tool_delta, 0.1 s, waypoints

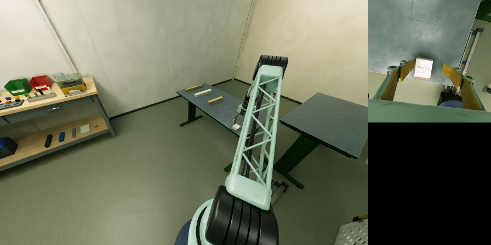R 568 842 944, -1 100 1, 61 1 -79, 109. Base. Camera 877, 0 64 77, 100 0 0

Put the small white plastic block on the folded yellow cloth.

R500499465499500500499 B500500500
